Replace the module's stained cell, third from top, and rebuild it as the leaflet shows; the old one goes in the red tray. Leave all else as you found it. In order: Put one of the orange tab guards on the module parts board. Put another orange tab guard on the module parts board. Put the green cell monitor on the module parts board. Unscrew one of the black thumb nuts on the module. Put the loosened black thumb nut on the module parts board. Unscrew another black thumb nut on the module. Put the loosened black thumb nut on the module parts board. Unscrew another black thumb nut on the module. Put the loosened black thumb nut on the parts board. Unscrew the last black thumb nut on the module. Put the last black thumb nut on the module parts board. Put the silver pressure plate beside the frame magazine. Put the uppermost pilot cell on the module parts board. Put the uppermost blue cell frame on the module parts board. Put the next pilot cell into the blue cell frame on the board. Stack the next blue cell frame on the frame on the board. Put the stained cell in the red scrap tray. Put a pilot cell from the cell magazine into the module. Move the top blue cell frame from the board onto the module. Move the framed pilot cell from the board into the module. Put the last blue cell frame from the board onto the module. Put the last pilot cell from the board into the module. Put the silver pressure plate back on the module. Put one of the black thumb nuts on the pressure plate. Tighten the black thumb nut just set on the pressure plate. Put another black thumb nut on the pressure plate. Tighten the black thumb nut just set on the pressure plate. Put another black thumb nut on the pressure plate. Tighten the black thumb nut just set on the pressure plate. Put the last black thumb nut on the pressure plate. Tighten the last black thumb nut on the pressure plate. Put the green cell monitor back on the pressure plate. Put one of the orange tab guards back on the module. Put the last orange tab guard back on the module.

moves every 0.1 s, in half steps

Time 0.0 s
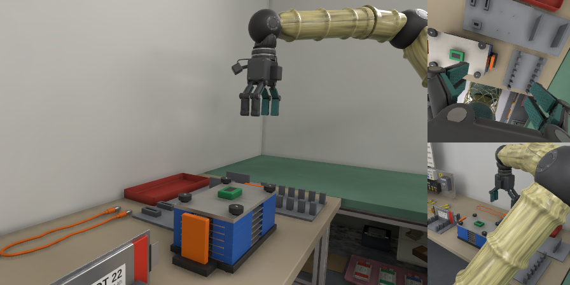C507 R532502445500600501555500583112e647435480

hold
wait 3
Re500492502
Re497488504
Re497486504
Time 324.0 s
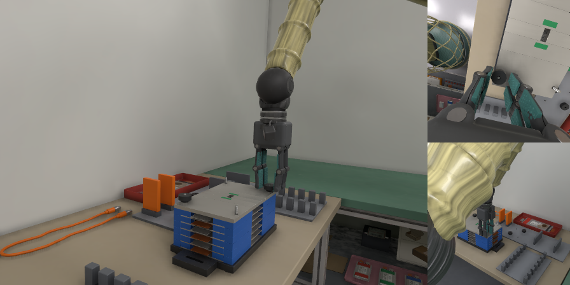C507 R535541422501600499416501555035e585387474

R462500456e476510467
R479500463e482504470
R499500475e490494478
R519500498e503490495
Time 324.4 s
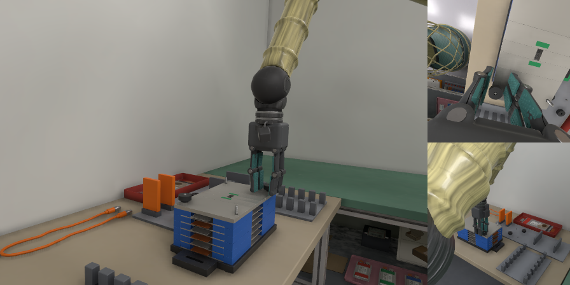C507 R532542415501600500417501555034e582388468

R528498522e514488511
R531498539e521488525
R536498542e523490529
R519498535e517496526
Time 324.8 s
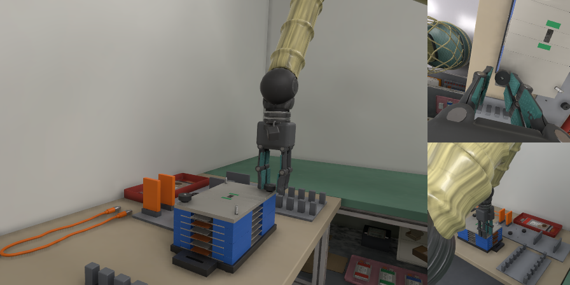C507 R538542423499600499417500555035e585385472

R499498524e508506520
R481498502e497512505
R472500476e485512485
R467502461e477510471
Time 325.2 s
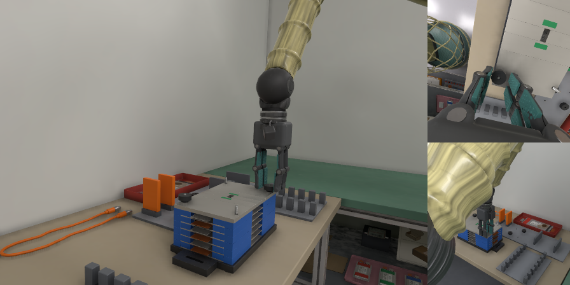C507 R536542423500600499416501555035e585387473

R464500456e476510469
R479500463e481504472
R499500475e490496478
R519500498e504490493
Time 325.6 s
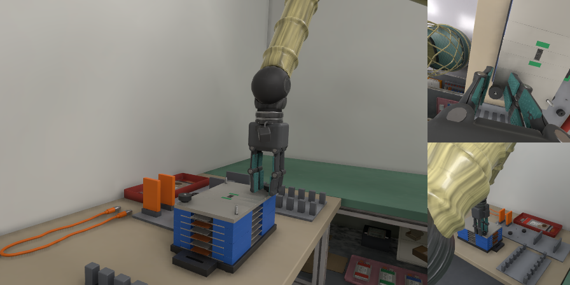C507 R533542415500600500417500555034e582388468

R528498522e514488511
R531498539e521490525
R534500542e523490529
R519498535e517496526
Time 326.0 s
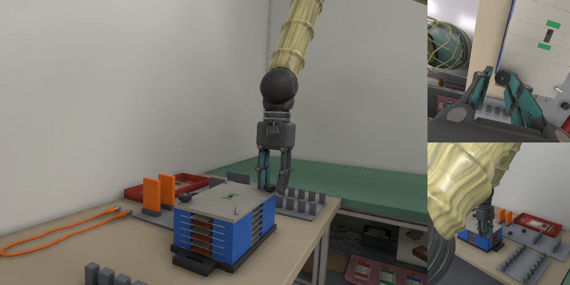C507 R538542423499600499417500555035e585385472

R499500524e508506520
R481500502e495512505
R472500476e484512487
R467500461e477510471
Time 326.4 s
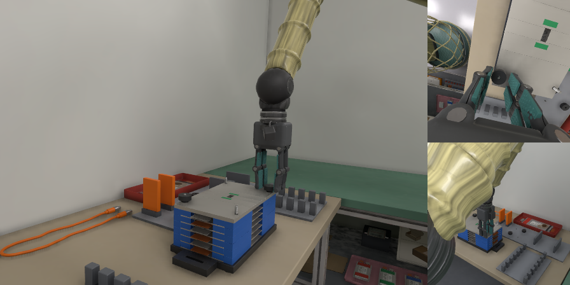C507 R535542422501600499416501555035e585387473

R464500456e476510467
R479500461e482504470
R499500475e490494478
R519500498e504488493
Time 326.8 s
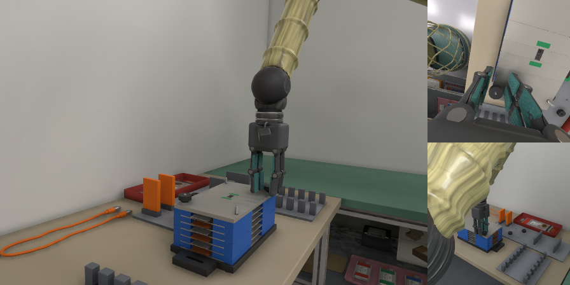C507 R533542415500600500417501555034e582388468

R526498522e514486511
R531498539e520490524
R536498544e523490529
R519498535e517498526
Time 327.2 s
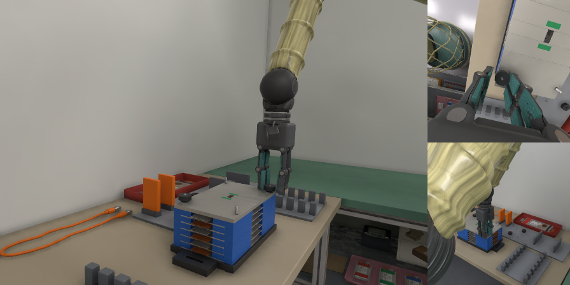C507 R537542422499600499416500555034e585385472

R501498525e510506520
R481500502e495512503
R472502476e483514484
R478500469e482508478
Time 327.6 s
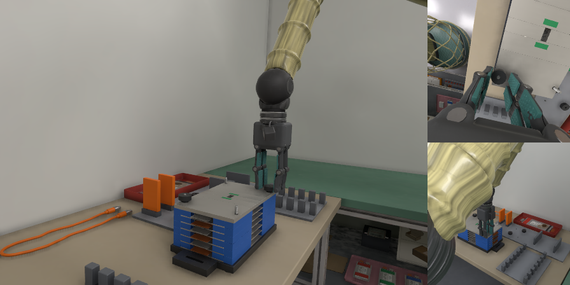C507 R535542422501600500416501555035e585387473

R490500478e489500482
R500500490e496496489
Re499498496
hold
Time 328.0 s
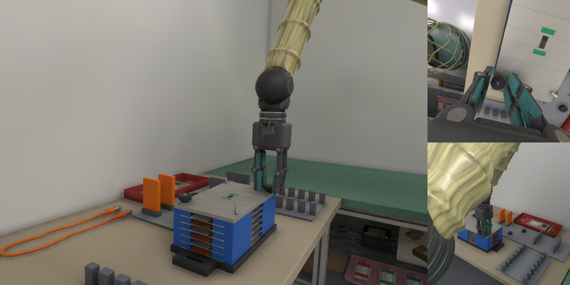C507 R535542420500600500417500555034e584387471

R502500498500500500487
R500500498
hold
hold
hold
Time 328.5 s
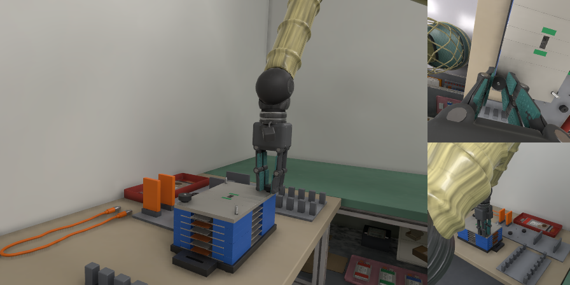C507 R535542420500600500416500555025e584387471

R500498500500500500495
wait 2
R500498500502546500500
R498498500502594500500e491468443
R498498500502610500500
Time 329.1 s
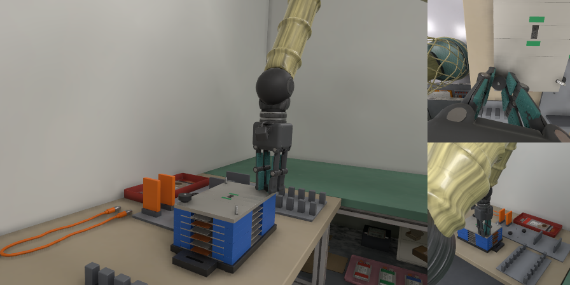C507 R535542420500600499439500580025e583384465

R498498500502606500500
R498498502502582500500
R498498502502554500500
R498498502502540500500
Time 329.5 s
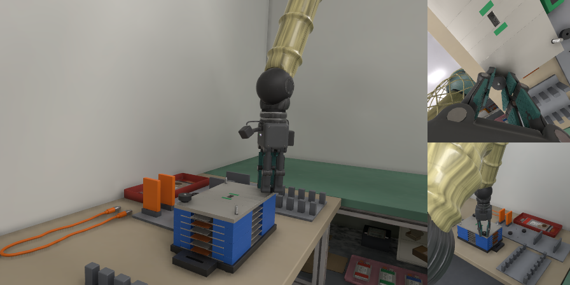C507 R535542420500600499496501600025e581378453

R500500500500496500500
hold
hold
hold
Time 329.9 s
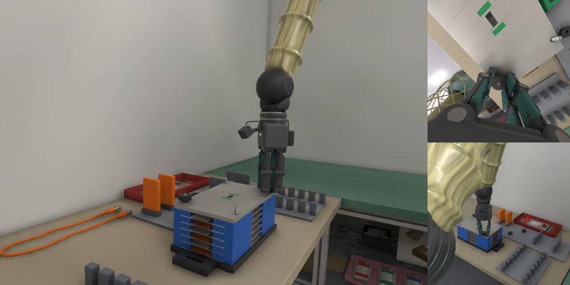C507 R535542420500600499495501600024e581378453

R500500500
R500500500500498500516
hold
hold
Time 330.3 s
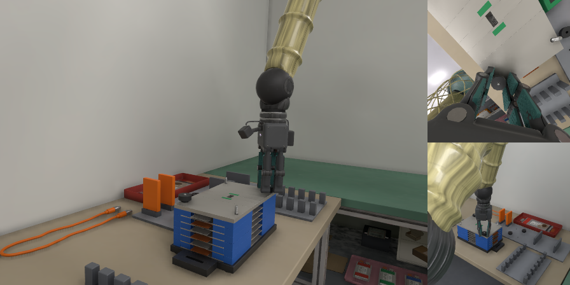C507 R535542420500600499494501600029e581378453

R500500500500500500500
hold
R500492498
R500480498
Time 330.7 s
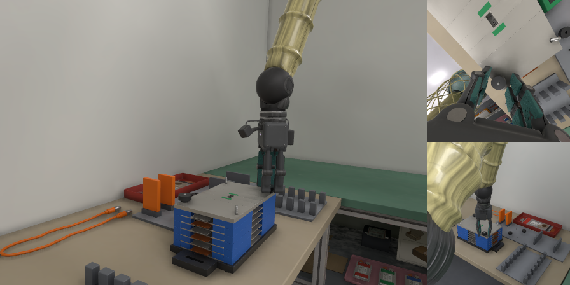C507 R535542420500600499494501600041e581378453

R498466502500498500500
R493458507500494500500
R482466517500488500500e522496543
R470480527500480500500
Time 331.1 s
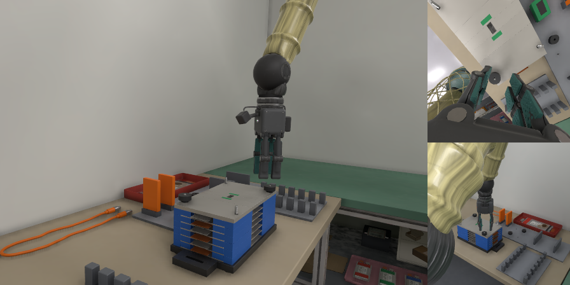C507 R532533422500600499487500599041e586375459

R453492539500468500500
R436498552500458500500
R428500561500452500500
R423500566500448500500e505564577
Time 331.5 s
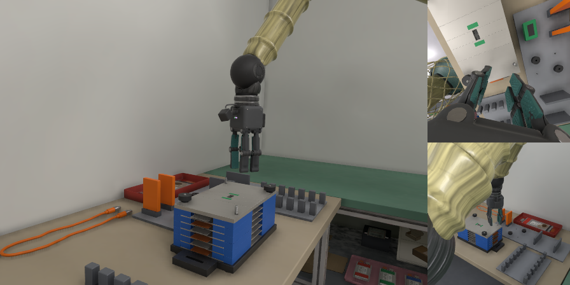C507 R518532434500600499456501590041e587384474

R421500566500446500500e502568570
R426502564500448502500e499562553
R434508554502456502500e495554536
R446518544502462502500
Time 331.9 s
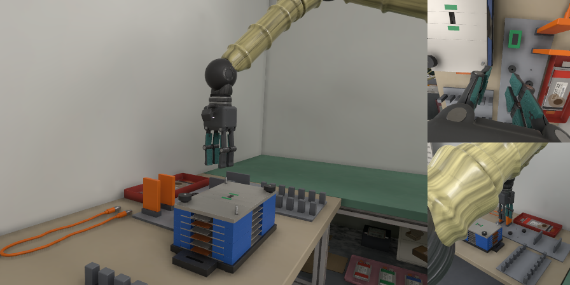C507 R504533446501600500429501571041e587398486

R458536534500470502500
R469554524500478502500
R478568516502486502500
R486574509502490502500
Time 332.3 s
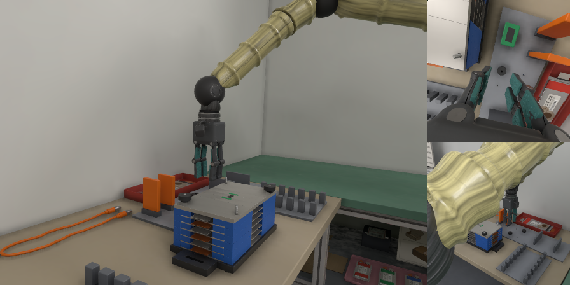C507 R496546453500600500417501556041e583410488

R491568506502492502500e480552498
R493556505
R495538503500498502500
R496522499500498500500
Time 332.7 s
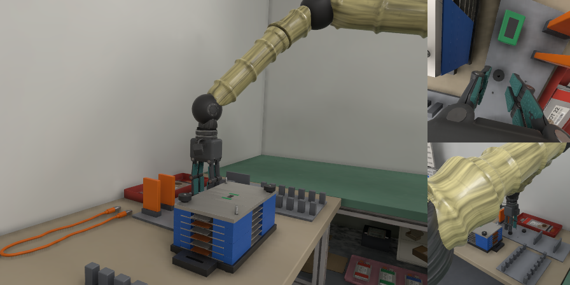C507 R494557455500600500415500553041e579420488

R498510498500498500500
hold
hold
hold
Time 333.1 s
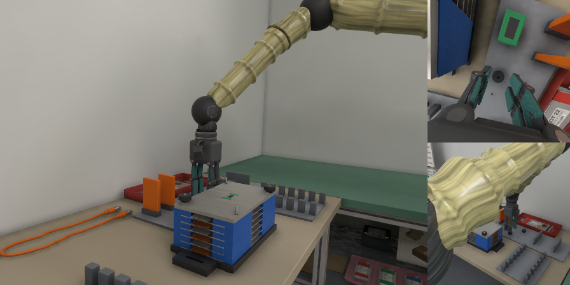C507 R494558454500600500415500552041e579421487

hold
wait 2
R502508500
R502518502
R502530500
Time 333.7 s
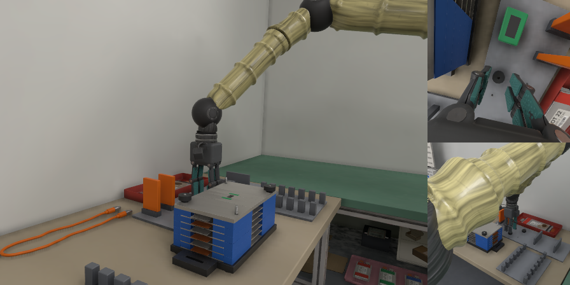C507 R495559454500600500415500552041e578422487

R502536500
R500530500
R500518500
hold
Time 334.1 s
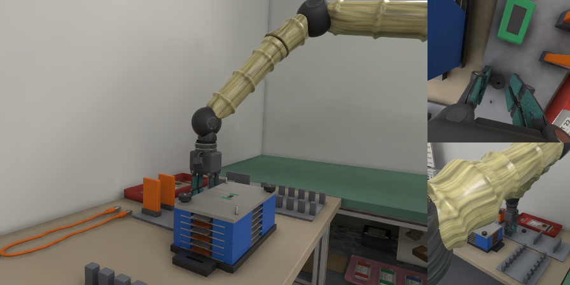C507 R495566455500600500415500552041e577426486

hold
hold
R500500498502502500481
hold
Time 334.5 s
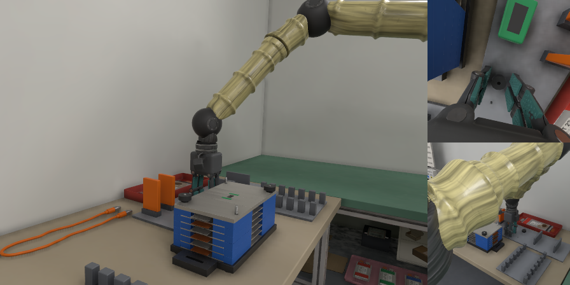C507 R495566455500600500415500553036e577426486

R498500498500500500500
hold
hold
R502498500500500500495
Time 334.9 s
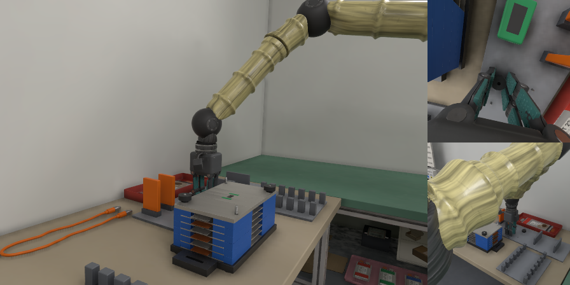C507 R495566454500600500415500553024e576426486

hold
hold
hold
R498490500
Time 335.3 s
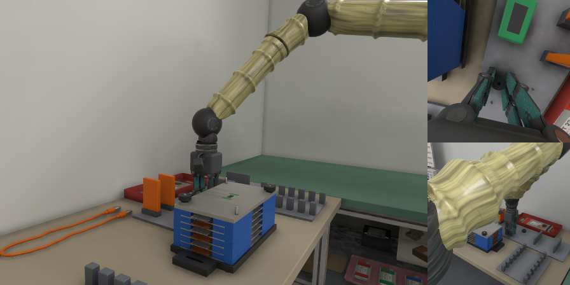C507 R495566455500600500415500553024e577426486

R498476498
R502454492500496500500e513472509
R505436487500494500500e518458510
R504418480500490500500e519448506
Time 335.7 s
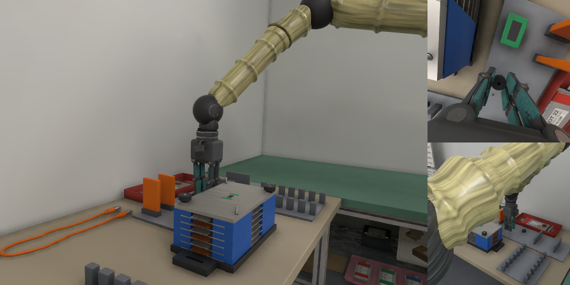C507 R495555453499600500414499550024e579420487

R506408471500486498500e522440502
R508408463500484498500e520442500
R508416459500482500500
R512436451498476500500
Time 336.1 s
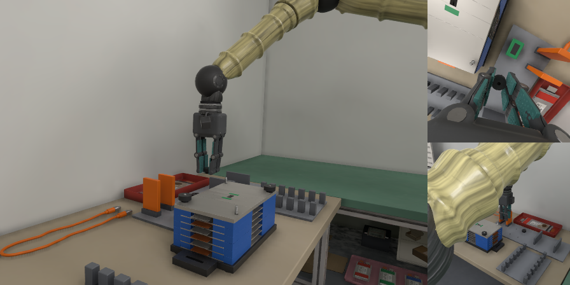C507 R497538446499600501409499540024e583407487

R514454440498470498500
R517476426500464498500
R518490412500460500500e485492472
R522498400500454500500e480500469
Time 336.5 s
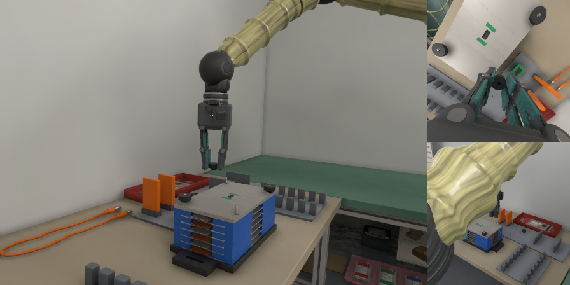C507 R501531427500600500401499511024e582402482

R523498399500452500500e477502465
R525500399498452500500
R525502399498452500500
R523502399500452500500
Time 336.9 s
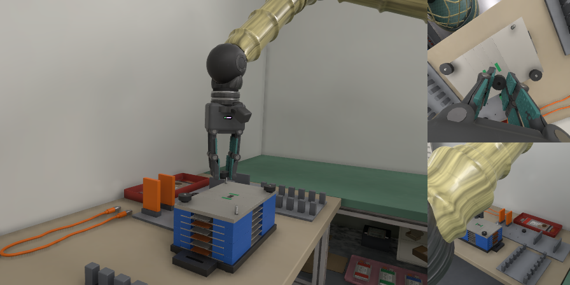C507 R506531408500600500402500478024e577402473

R522504404500454500500e474510458
R520506414498460500500e477516465
R519510428498466500500e478516467
R516512442500472500500
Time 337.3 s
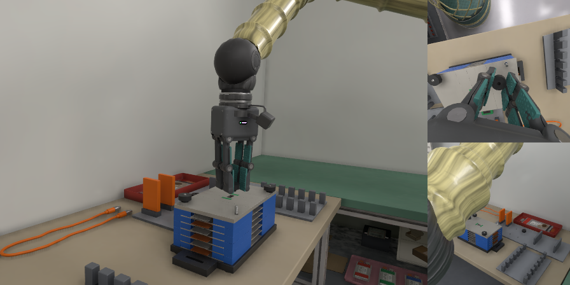C507 R510533389500600500414500449024e572404464

R512510453500478500500
R506506469498486500500
R504504482498492500500
hold
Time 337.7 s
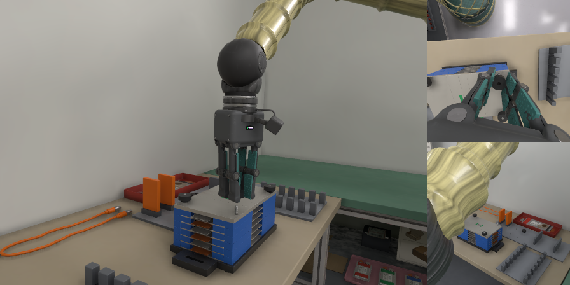C507 R512535381500600500421500438024e569406460

hold
hold
R500500498
hold
hold
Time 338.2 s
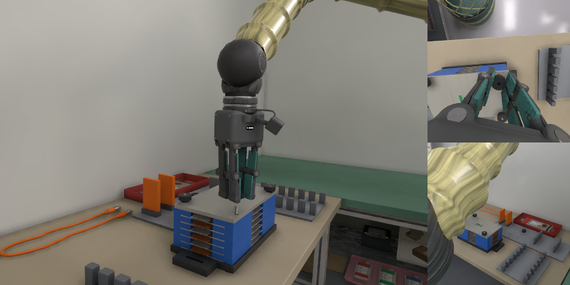C507 R512535381500600500421500439024e569406460

hold
R500506500
R500512500502498500500
R500514500
R498516500
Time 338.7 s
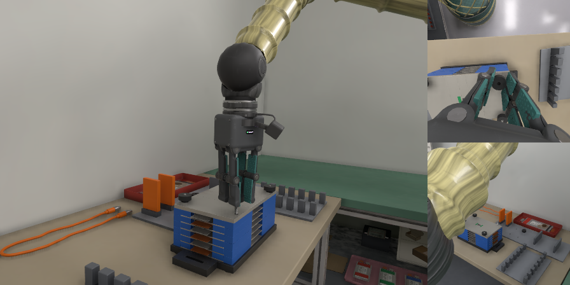C507 R512537381500600500422500438024e569407459

R500514500
R500510500
hold
hold
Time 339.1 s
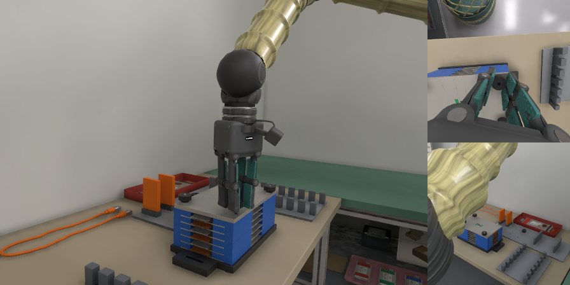C507 R512539381500600501422500438024e568408458

hold
R500504498
R500508498e497512504
R500508500e499512506
R500506500500508500500e498504500
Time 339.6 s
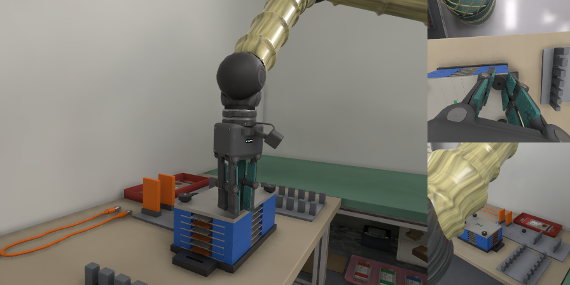C507 R512541381500600501422500438024e567410459

R500502500500544500500
R500498500500584500500
R500498500502602500500e501466464
R498498500502608500500
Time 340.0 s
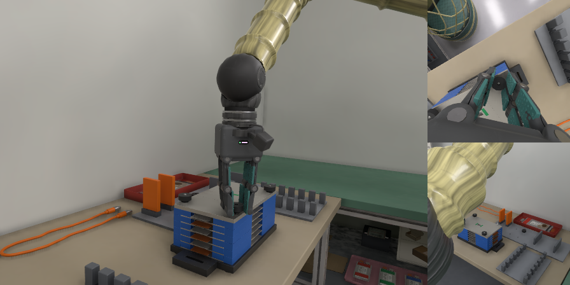C507 R512541381500600500401500486024e567405454

R498498500502610500500e501462453
R498498500502604500500
R498498502502568500500
R498498502502526500500
